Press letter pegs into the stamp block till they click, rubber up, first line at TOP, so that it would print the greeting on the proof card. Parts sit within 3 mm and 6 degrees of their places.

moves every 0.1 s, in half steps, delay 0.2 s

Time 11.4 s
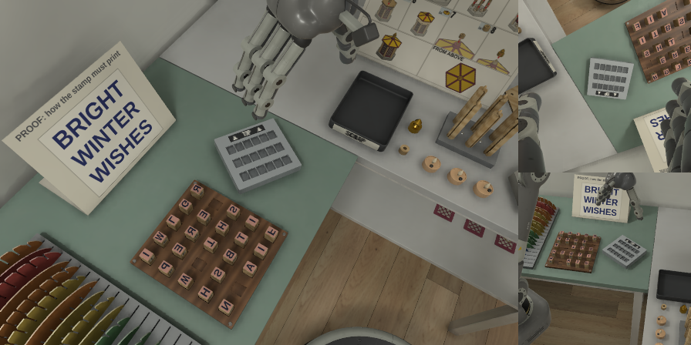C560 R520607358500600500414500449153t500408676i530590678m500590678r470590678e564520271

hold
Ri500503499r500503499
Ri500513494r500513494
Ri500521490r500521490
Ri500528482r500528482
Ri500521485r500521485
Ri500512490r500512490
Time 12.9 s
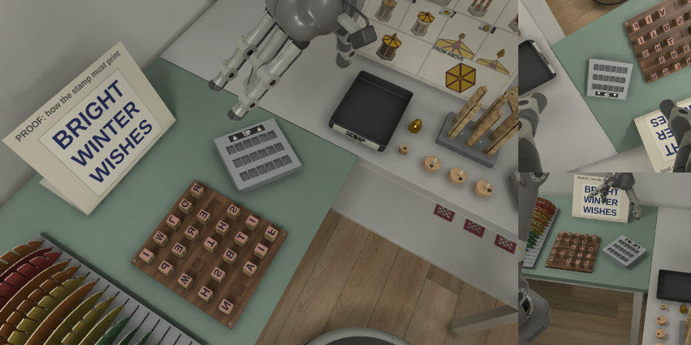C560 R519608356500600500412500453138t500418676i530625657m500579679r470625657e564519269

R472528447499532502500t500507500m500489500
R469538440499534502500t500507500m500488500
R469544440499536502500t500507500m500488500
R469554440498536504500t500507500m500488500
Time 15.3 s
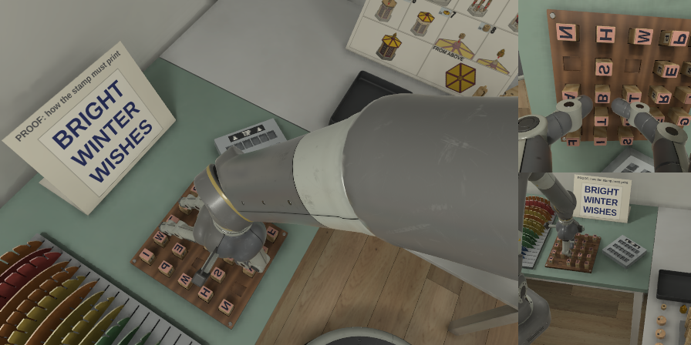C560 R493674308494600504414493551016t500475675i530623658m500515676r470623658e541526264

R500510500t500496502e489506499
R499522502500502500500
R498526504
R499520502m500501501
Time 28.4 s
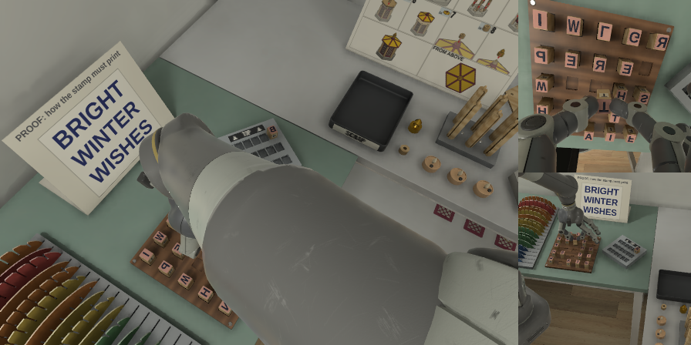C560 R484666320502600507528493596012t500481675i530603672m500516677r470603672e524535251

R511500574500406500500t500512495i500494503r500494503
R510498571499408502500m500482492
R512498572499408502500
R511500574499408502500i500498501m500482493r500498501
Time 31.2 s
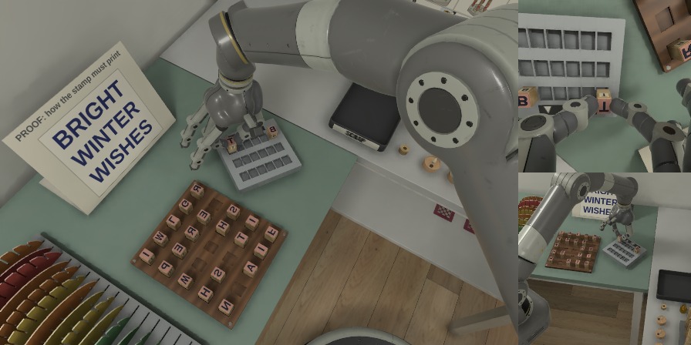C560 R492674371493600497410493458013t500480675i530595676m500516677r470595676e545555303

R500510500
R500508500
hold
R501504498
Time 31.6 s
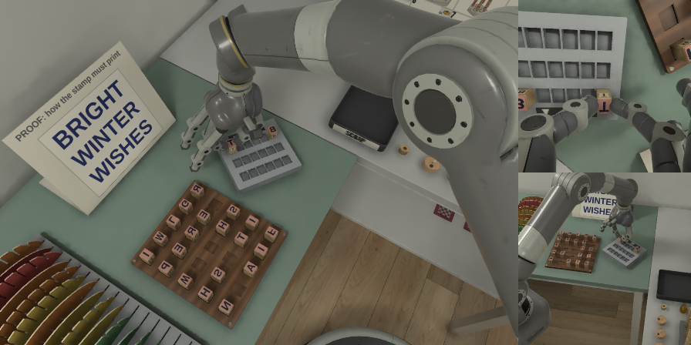C560 R492676371493600497410493458013t500480675i530595676m500516677r470595676e545555304

hold
R500502500
Rt500508497m500487495
Rt500503499m500496499
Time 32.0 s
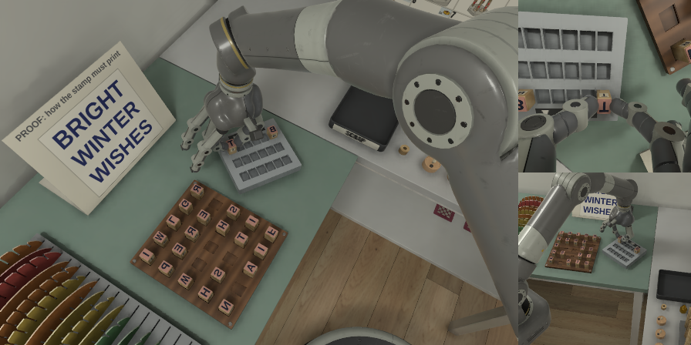C560 R492676371493600497410493458013t500480675i530595676m500516677r470595676e545555304

Rt500499500m500501500
R500500500t500498500m500502500
Rt500497500m500503500
hold
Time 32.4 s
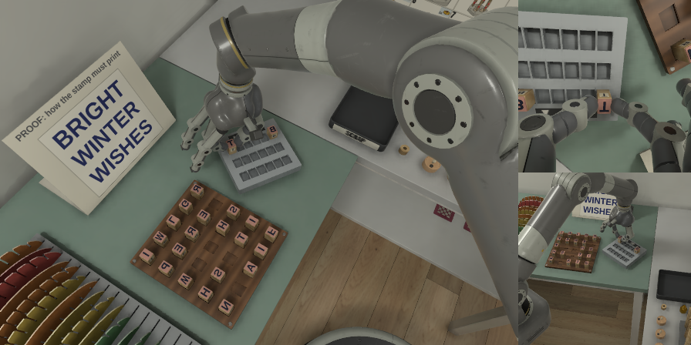C560 R492676371493600497410493458017t500478675i530595676m500519677r470595676e545556304

Rt500498500
Ri500510495m500502500r500510495
Rt500499500i500517491m500502500r500517491
R500494500t500498501i500522488m500502501r500522488
R500488500i500519487m500502501r500519487
R500476500i500514490r500514490
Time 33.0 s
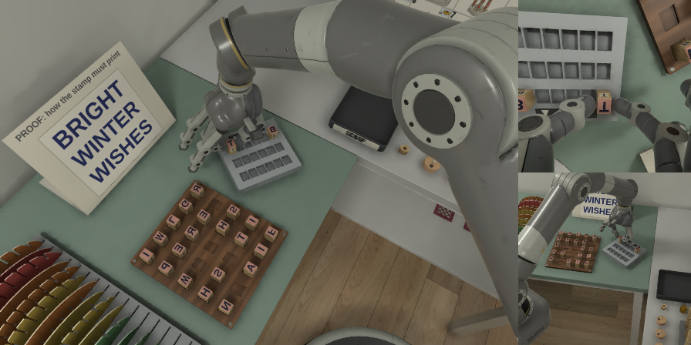C560 R492676371493600497410493458022t500477675i530606670m500521677r470606670e545555304

R497470501i500508493r500508493
R497478501i500505496r500505496
hold
hold
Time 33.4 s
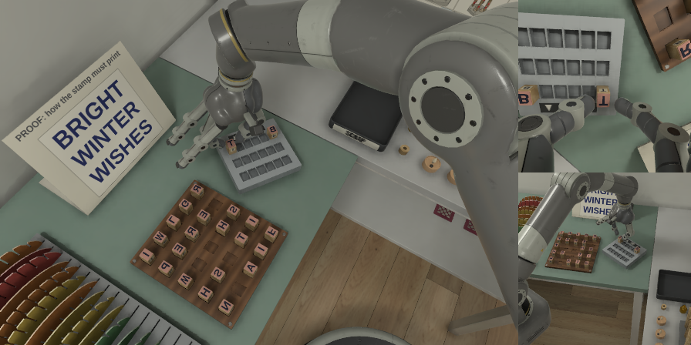C560 R491671371493600497410493458024t500475676i530623659m500522678r470623659e546553302

Rt500504500m500496500
Rt500505500m500495500
Rt500505500m500495500
Rt500505500i500500499m500495500
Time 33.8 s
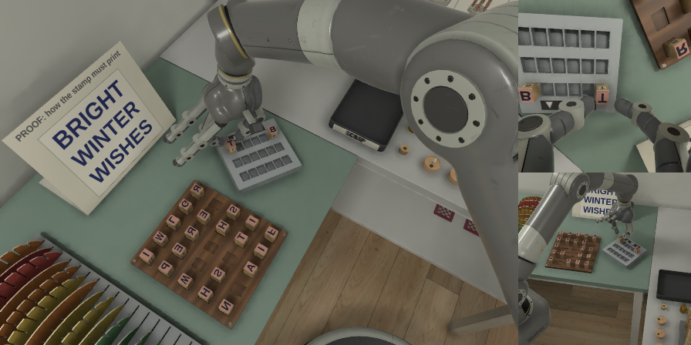C560 R491671371493600497410493458022t500476676i530624657m500521678r470624657e546553302

Rt500505500m500495500r500500499
Rt500505500i500501499m500495500
Rt500505500m500494500r500501499
Rt500505500m500494500
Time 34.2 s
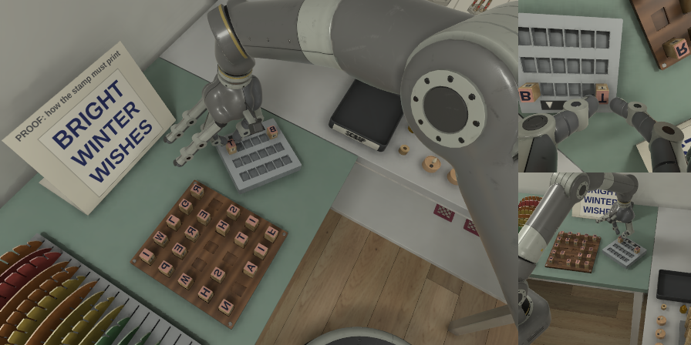C560 R491671371493600497410493458010t500482676i530624657m500515678r470623658e546553303

Rt500505500m500494500
Rt500505500m500495500
Rt500503499i500499501m500495498r500499501
R500504500t500512495i500495504m500482491r500495504
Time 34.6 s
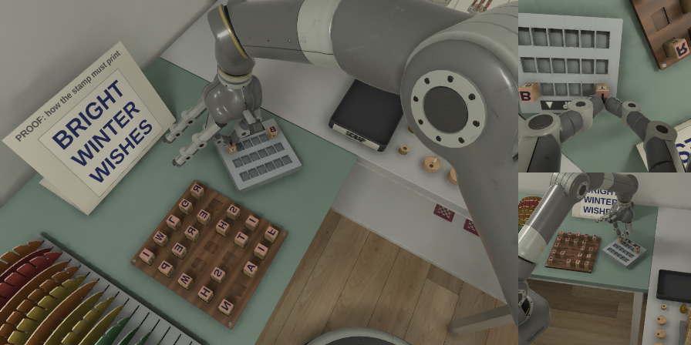C560 R491671371493600497410493458000t500488676i530625657m500509679r470625656e546553303

R500508500t500521489i500493506m500468481r500493506
R500512500t500528484i500493506m500460473r500493506
R500512500t500527485i500492506r500492506
R502514501t500525486i500492506m500461475r500492506
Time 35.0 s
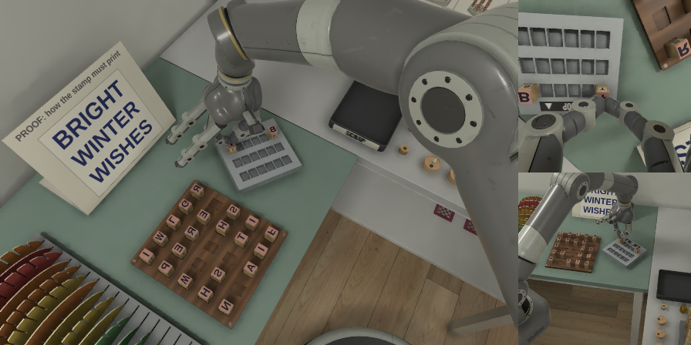C560 R491672371493600497410493458000t500490675i530619662m500507677r470619661e545554303

R502518501t500522488i500492506m500466479r500492506
R503518499t500518491i500492505m500471484r500492505
Rt500515493i500493505m500476487r500492505
Rt500513494i500496502m500479490r500496502
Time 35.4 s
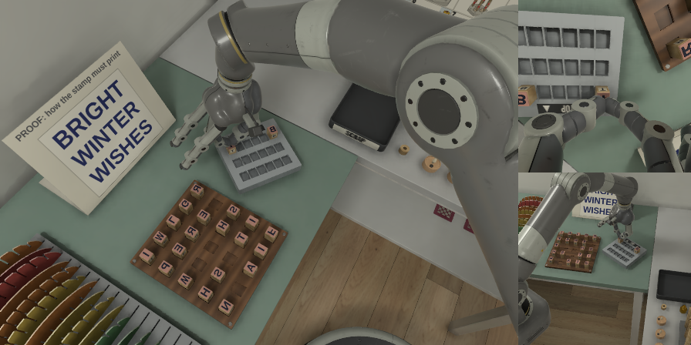C560 R491674371493600497410493458000t500490675i530610668m500507677r470610668e545555303

Ri500498501m500478489r500498501
R500508500499500497500i500500499
R500496500t500507496i500506496m500487493r500505497
R499484497500502500500t500495499i500514491m500503498r500513491
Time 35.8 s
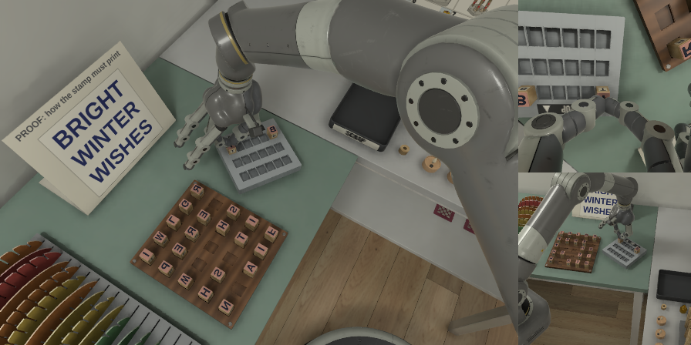C560 R491674371493600497410493458000t500490675i530606671m500507677r470605671e545555303

R494480486500514500500t500486500i500515490m500515500r500516489
R484482470500528500500t500486501i500513490m500516501r500514489
R467492449500552500500i500507494m500513502r500509493
R456496430500572500500
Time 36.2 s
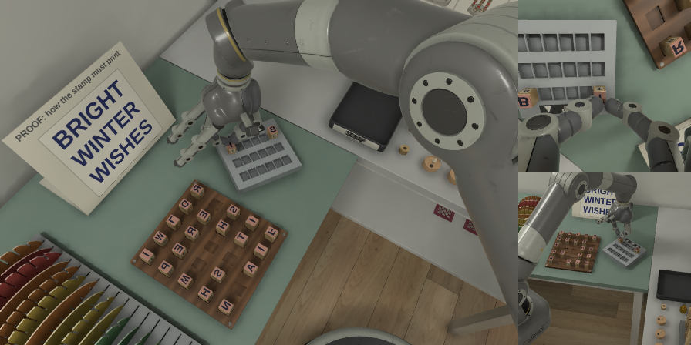C560 R490671368493600498405493468013t500481675i530621661m500517677r470621660e544552300

R451498418501580498500r500505496
R450500420501582498500r500503497e446476427
R456506430500572500500r500501499e451486436
R471512450500552500500
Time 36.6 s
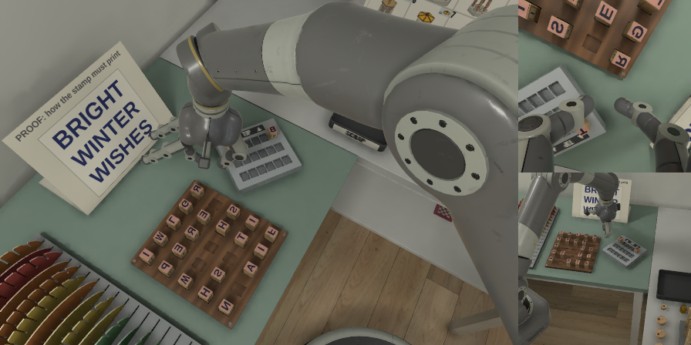C560 R479670351494600502404493527024t500475676i530624657m500522678r470625657e534545286

R484514472500530500500
R494514488500512500500
R497512496
hold
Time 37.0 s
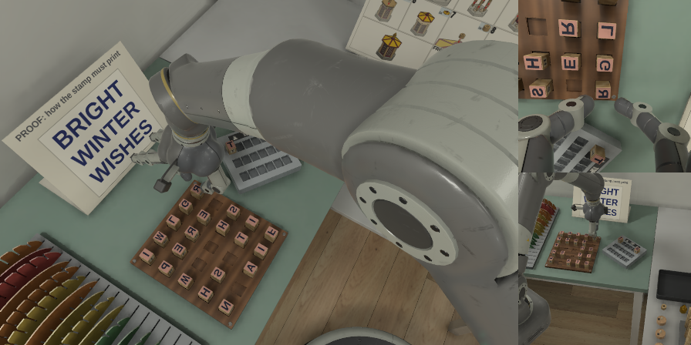C560 R475673344494600504415493551024t500475676i530625657m500523678r470625657e529545280

hold
hold
R500512500499496502500
R498524499497494501500
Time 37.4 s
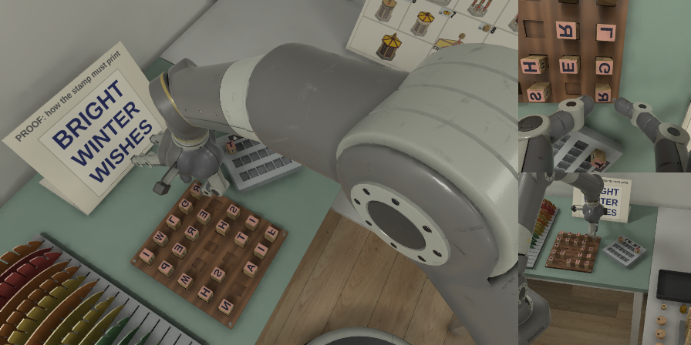C560 R475674344494600504414493551024t500475676i530625657m500523678r470625657e529545280

R500526500498496499500
R499518502
R500512500
R502508501
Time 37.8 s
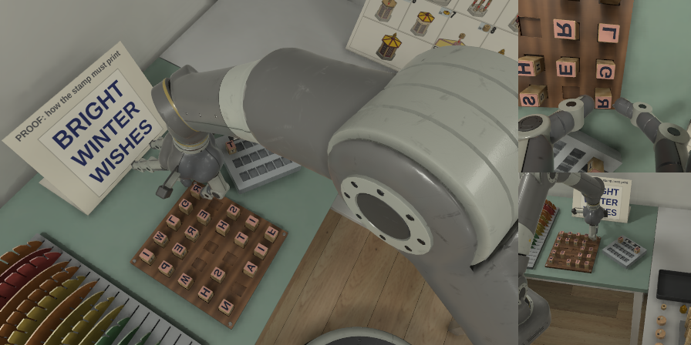C560 R474679344494600503413494549025t500475676i530625657m500523678r470625657e528548283

hold
hold
Rt500504500m500497500
Rt500506498i500499501m500491497r500498502
Rt500503500i500500499m500497500r500500499
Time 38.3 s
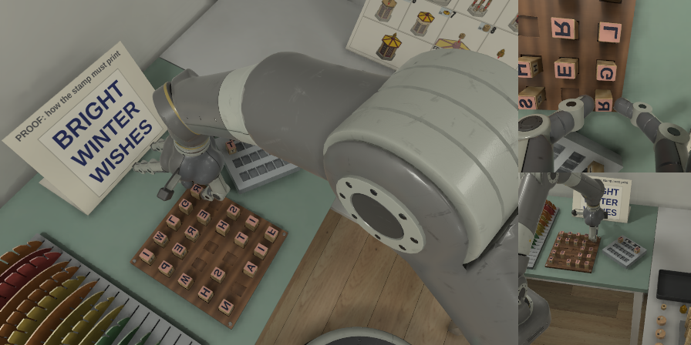C560 R475680344494600503413493549025t500475676i530625657m500523678r470625657e528548283

Rt500506498i500499501m500491497r500498502
Rt500510496i500495504m500485494r500495504
Rt500513495i500493506m500481492r500493506
R500498500t500511496i500491507m500484494r500491507
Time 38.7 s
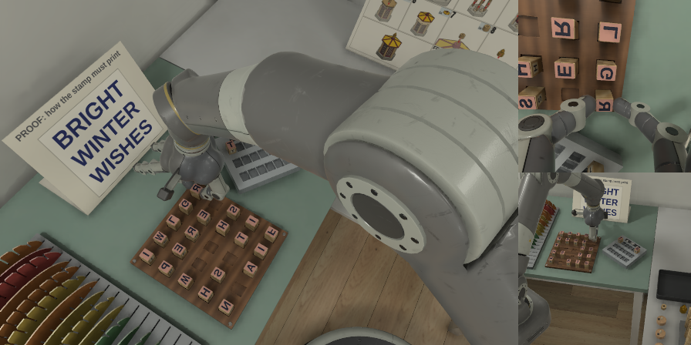C560 R475680344494600503413493549018t500478676i530622660m500519678r470622660e528548283

R500490500i500492506r500492506
R500478500i500492506r500492506
R501458498i500492505r500493505
R502444501i500493504r500493504
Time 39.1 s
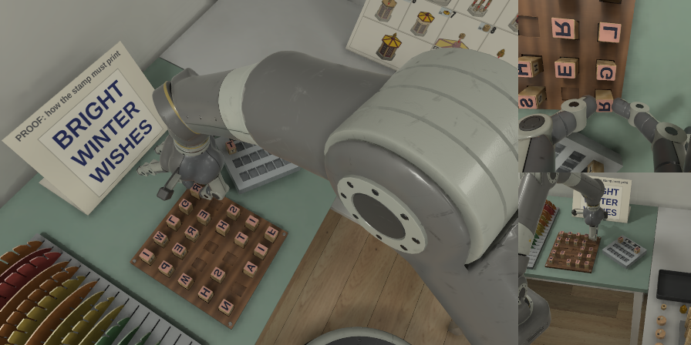C560 R474678344494600503413493549017t500479675i530613667m500518677r470613667e528547282

R509450509500504500500i500497502r500498501
R521466521500510500500i500495503r500499501
R542482542500520500500i500495503r500496502
R560490560500530500500i500497502r500496503
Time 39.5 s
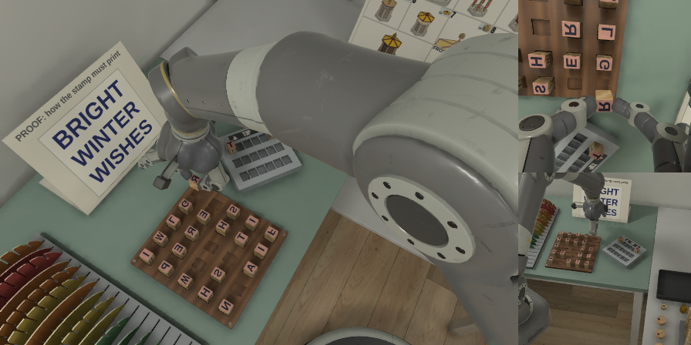C560 R477667346494600504415493552017t500479675i530606671m500518677r470607671e532542280

R570496572498536499500i500498501m500485495r500498501
R572500572498536499500r500499501
R572502572500534500500i500500499r500503498
R572500572502534501500t500510497i500499500
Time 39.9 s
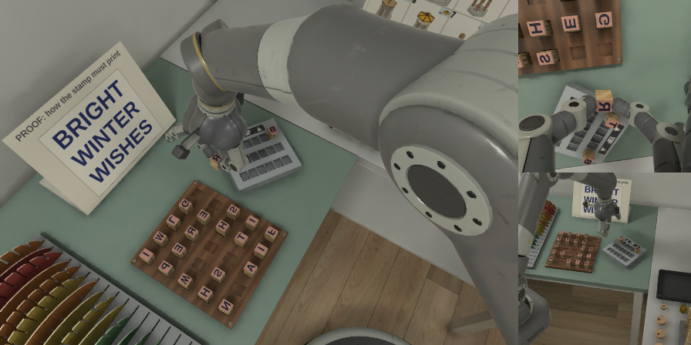C560 R489666359495600504428494569017t500479675i530602674m500519677r470604673e536543286

R571500570500536500500t500509497i500498501m500486495
R566502565500532500500i500495502e507522528
R550506549501522498500t500508497m500487495e504518520
R529508527503514499500m500488496e504512515
